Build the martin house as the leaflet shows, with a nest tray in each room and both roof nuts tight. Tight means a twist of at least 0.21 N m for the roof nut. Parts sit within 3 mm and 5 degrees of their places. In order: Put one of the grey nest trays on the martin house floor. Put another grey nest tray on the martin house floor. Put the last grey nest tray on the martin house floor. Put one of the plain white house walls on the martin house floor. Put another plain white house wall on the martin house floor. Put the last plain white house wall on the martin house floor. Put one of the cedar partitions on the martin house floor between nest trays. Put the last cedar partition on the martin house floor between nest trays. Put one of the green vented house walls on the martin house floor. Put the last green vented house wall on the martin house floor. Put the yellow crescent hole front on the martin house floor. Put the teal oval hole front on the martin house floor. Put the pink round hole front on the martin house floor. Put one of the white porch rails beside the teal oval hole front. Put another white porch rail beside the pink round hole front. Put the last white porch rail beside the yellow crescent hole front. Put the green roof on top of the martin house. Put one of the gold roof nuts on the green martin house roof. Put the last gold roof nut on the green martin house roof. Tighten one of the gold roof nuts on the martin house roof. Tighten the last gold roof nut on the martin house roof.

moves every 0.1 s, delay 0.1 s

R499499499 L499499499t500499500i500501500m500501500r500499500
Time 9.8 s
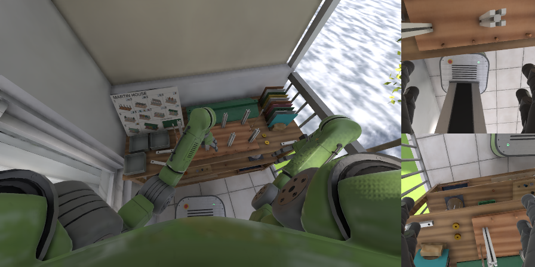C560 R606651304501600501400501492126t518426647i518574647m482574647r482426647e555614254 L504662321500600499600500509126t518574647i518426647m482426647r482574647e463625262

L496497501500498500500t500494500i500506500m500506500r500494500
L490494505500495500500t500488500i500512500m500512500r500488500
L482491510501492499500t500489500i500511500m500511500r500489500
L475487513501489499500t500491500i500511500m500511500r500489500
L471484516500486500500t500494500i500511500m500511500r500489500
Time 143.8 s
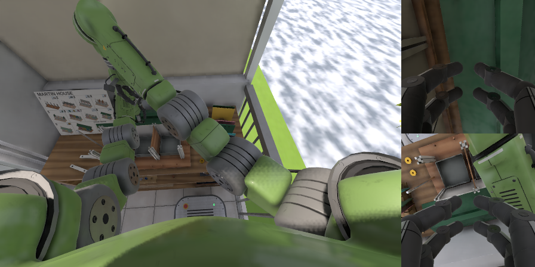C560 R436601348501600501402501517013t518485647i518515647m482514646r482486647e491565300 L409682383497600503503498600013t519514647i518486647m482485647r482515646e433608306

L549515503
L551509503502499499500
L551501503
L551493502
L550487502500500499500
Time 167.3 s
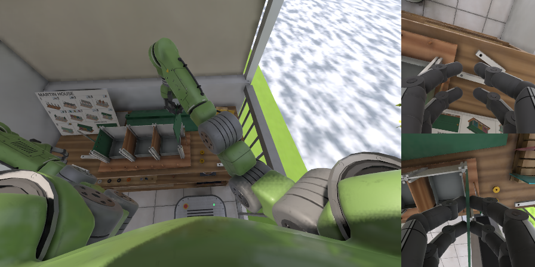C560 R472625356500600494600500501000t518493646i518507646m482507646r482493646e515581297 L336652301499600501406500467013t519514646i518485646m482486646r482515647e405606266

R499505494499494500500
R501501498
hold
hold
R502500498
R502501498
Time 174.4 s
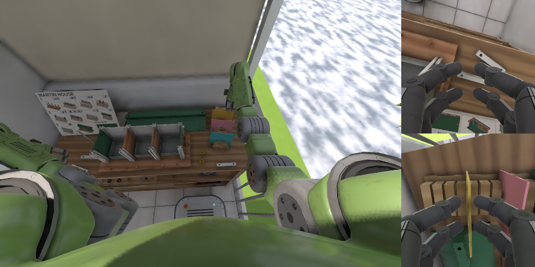C560 R547661391500600502493502400013t518485646i518514646m482515647r482486647e548604314 L335653300499600501406500467013t519514646i518485646m482486646r482515647e405605265

hold
hold
R501505498
R501510498
R501513498
R501513499
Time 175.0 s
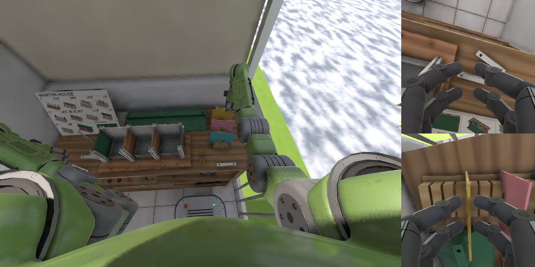C560 R547665391500600502493502400013t518485646i518514646m482515647r482486647e549606314 L335653300499600501406500467013t519514646i518485646m482486646r482515647e405605265

R501512499500500500500
R501508499
R501504499
hold
R501500498
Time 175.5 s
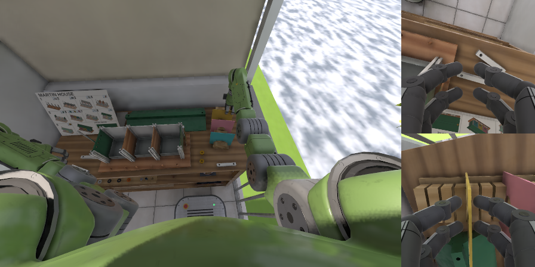C560 R547669391500600501493501400013t518485646i518514646m482515647r482486647e548607314 L335653300499600501406500467013t519514646i518485646m482486646r482515647e405605265

Rt500502500i500498500m500497500r500503500
Rt500504500i500495500m500495500r500505500
Rm500495500r500505500
Rt500504500i500495500m500495500r500505500
Rt500504500i500495500m500495500r500505500
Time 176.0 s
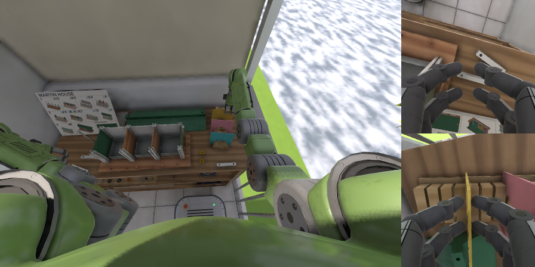C560 R547670391500600502493502400006t518489646i518511647m482511647r482489647e548607314 L335653300499600501406500467013t519514646i518485646m482486646r482515647e405605265

Rt500504501i500495500m500495500r500506500
Rt500501500i500498499m500498499r500503499
Rt500509495i500486492m500485492r500515492
R501499499t500517490i500473484m500473483r500527483
R501494500t500523486i500467478m500466477r500534477
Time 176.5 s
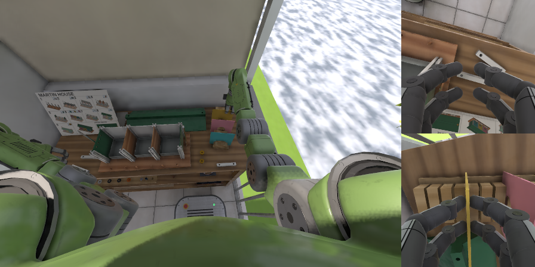C560 R547670391500600501493501400000t518492646i518507646m482508646r482493647e548607314 L335653300499600501406500467013t519514646i518485646m482486646r482515647e405605265

R501488500t500521487m500467478
R502482499i500468479
R502478498
R501479498
R501482499
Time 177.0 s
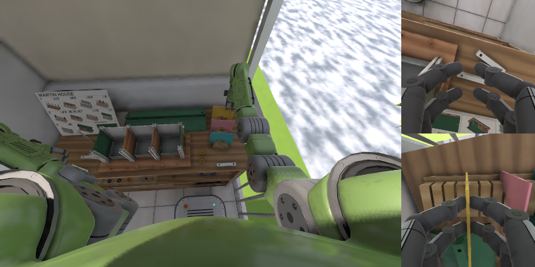C560 R548662391500600502493502400000t518493645i518507646m482507646r482493646e549605314 L335653300499600501406500467013t519514646i518485646m482486646r482515647e405605265

R501489499
hold
hold
R498495498
R493490496500499500500
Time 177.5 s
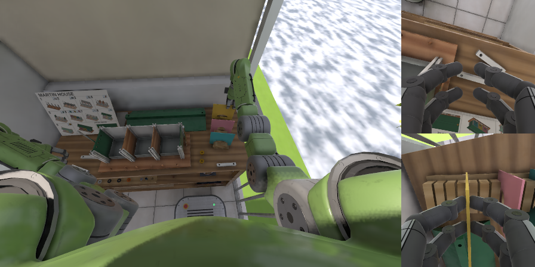C560 R547658391500600501493501400000t518493645i518507646m482507646r482493646e548603314 L335653300499600501406500467013t519514646i518485646m482486646r482515647e405605265

R484488493500498500500
R475488490500497500500
R464487488500495500500
R457487487499494500500
R454487486499494500500
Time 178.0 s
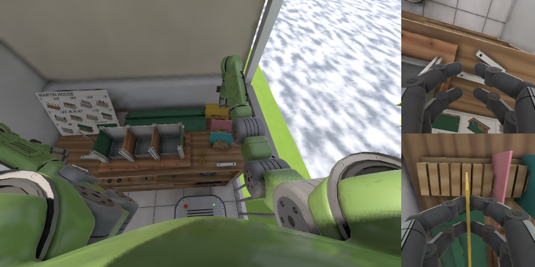C560 R531651386500600502500502400000t518493645i518507646m482507646r482493646e541602311 L335653300499600501406500467013t519514646i518485646m482486646r482515647e405605265

R452488484500493500500
R450487483500493500500
R449486482499493501500
R450487483499494501500
R451488485500494501500
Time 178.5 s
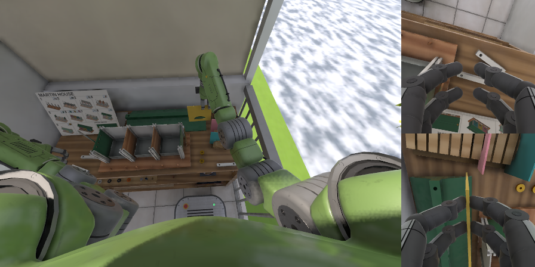C560 R503644378500600501512501401000t518493645i518507646m482507646r482493646e528599308 L336653300499600501406500467013t519514646i518485646m482486646r482515647e405605266

R452486487500495501500
R454483490500496500500
R454480490
R454477489501500501500
R456475488501504501500
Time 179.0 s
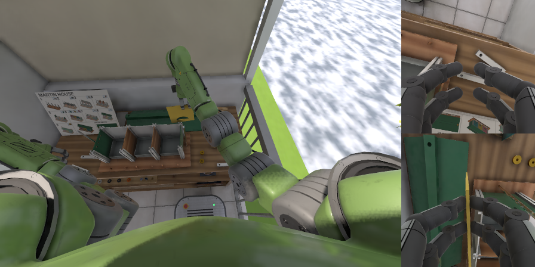C560 R480636373501600501518501402000t518493645i518507646m482507646r482493646e517593308 L336653300499600501406500467013t519514646i518485646m482486646r482515647e405605265

R457474488501507501500
R460476485500508501500
R464480481500507501500
R467485476500505501500
R468490470499503501500
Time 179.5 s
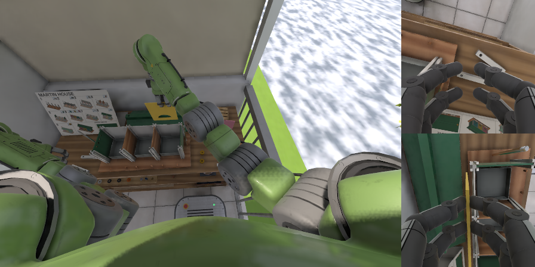C560 R455624364500600502506502400000t518493645i518507646m482507646r482493646e502581306 L336653301499600501406500467013t519514646i518485646m482486646r482515647e405605265

R469493464499500501500
R469495460499499501500
R472497462499498501500
R476499467499498501500
R483499476
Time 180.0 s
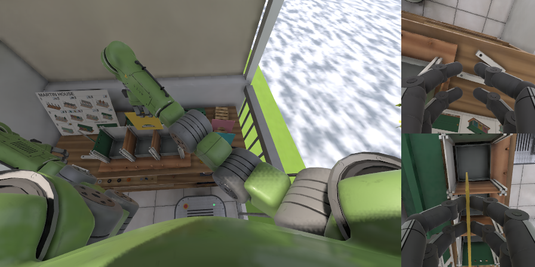C560 R440622346499600500507500400000t518493645i518507646m482507646r482493646e495581299 L336653301499600501406500467013t519514646i518485646m482486646r482515647e406605266

R490498485499499500500
R496498492
hold
hold
hold
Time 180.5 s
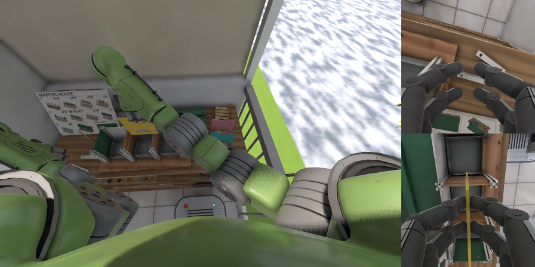C560 R435622341499600499508499400000t518493645i518507646m482507646r482493646e492581295 L336653301499600501406500467013t519514646i518485646m482486646r482515647e405605266

hold
hold
R502498498
hold
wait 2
B496502500
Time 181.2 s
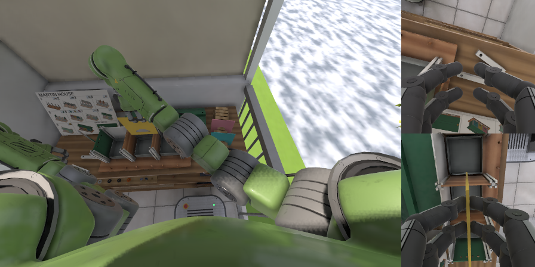C560 R435622341499600499508499400000t518493645i518507646m482507646r482493646e492581295 L336653301499600501406500467013t519514646i518485646m482486646r482515647e405605266

B485508500
B472516501
B464521502
Re502495500 B462521502
B468517501
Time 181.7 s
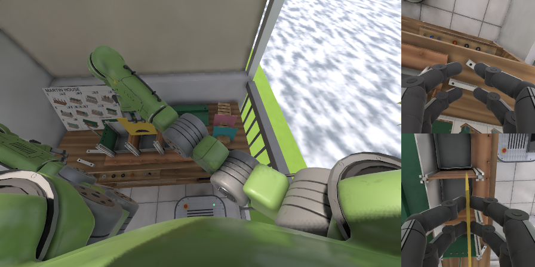C560 R434621340499600500508500400000t518493645i518507646m482507646r482493646e492581295 L336653300500600501406500467013t519514646i518485646m482486646r482515647e405605265

B482510501
hold
hold
R506503508
hold
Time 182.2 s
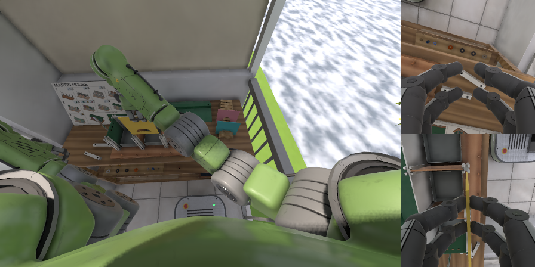C560 R436622341499600499508499400000t518493645i518507646m482507646r482493646e492581295 L336652301499600501406499467013t519514646i518485646m482486646r482515647e405605265

hold
hold
hold
hold
hold
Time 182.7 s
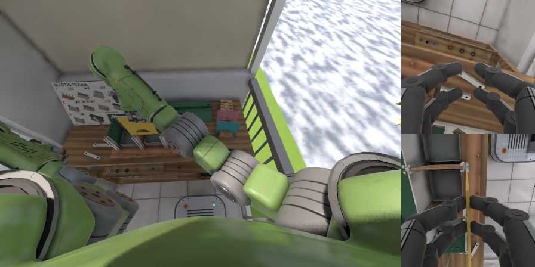C559 R435622341500600500508500400000t518493645i518507646m482507646r482493646e493581297 L336653301500600501406500467013t519514646i518485646m482486646r482515647e406605267

hold
R502501498 L501501499
R500505495e498506500 L500506496e498507500
R500509496e498510500 L500510496e498511500
R501508498e499508501 L501508498e499509501
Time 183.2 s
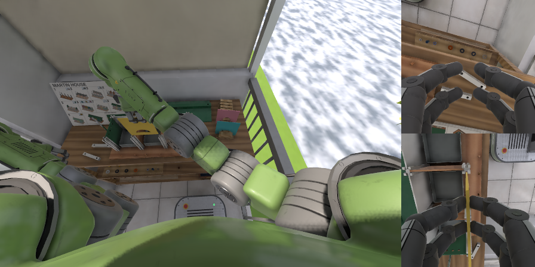C560 R435622340499600499508500400000t518493645i518507646m482507646r482493646e492581295 L336653300500600501406500467013t519514646i518485646m482486646r482515647e405606266

hold
hold
hold
R502499498
hold
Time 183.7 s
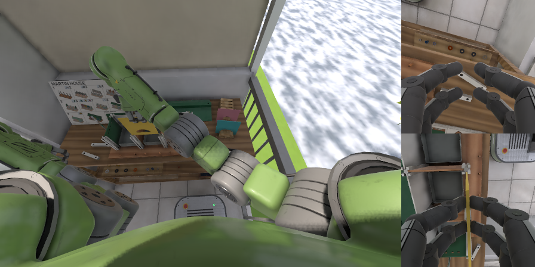C560 R435622341499600499508499400000t518493645i518507646m482507646r482493646e492581295 L336653301499600501406500467013t519514646i518485646m482486646r482515647e405605265

R501500498
R501504499
R501506500
R502506500
R502506499
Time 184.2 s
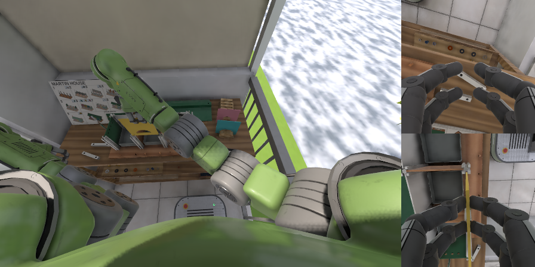C560 R435624341499600499508499400000t518493645i518507646m482507646r482493646e492582295 L336653301499600501406500467013t519514646i518485646m482486646r482515647e406605266

R502506499
R501505499
R502506498
R502507498
R502506498
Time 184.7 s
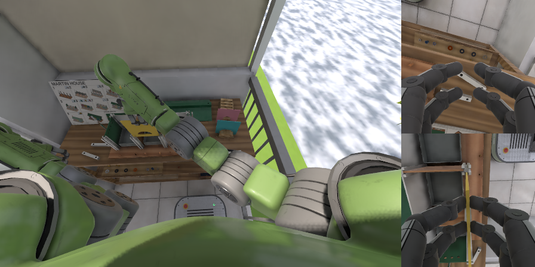C560 R435628341500600499508499400000t518493645i518507646m482507646r482493646e492585295 L336653301499600501406500467013t519514646i518485646m482486646r482515647e406605266

R502504499
hold
hold
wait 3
R501499497
hold
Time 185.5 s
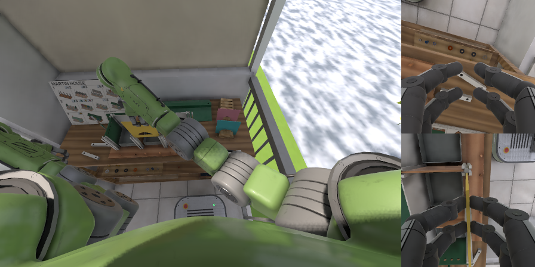C560 R435630341499600499508499400000t518493645i518507646m482507646r482493646e492586295 L336653301499600501406500467013t519514646i518485646m482486646r482515647e406605266

hold
hold
R502507499
R503516500
R503526499
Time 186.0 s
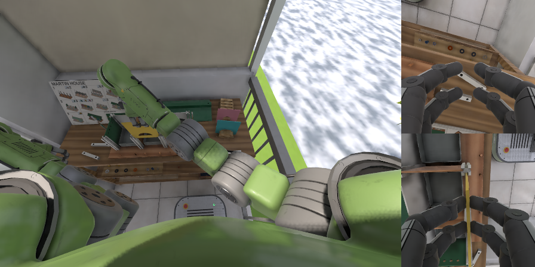C560 R435634341500600499508499400000t518493645i518507646m482507646r482493646e492589295 L336653301499600501406500467013t519514646i518485646m482486646r482515647e406605266

R501533498
R500540499
R500542500
R501538500
R501531499
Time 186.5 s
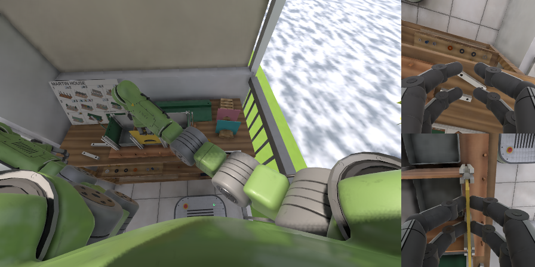C560 R435653341500600499508499400000t518493645i518507646m482507646r482493646e493597294 L336653301499600501406500467013t519514646i518485646m482486646r482515647e406605266

R501523498
R502516498
R502511498
R502508499t500516492i500475486m500474485r500526485
R501504499t500505498i500491496m500491496r500509496
